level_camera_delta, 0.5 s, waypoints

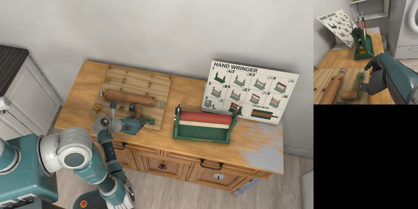R -108 1131 544, 28 70 65, 91 1 -41, 23, tips 15 21 124, 15 73 125, 6 43 74, -10 40 66, -22 39 60. Base. Camera 1256, -2 88 48, 100 2 0

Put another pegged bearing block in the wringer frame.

R439552561507477496499t500499500i500500500m500500500r500500500l500500500 B500500500
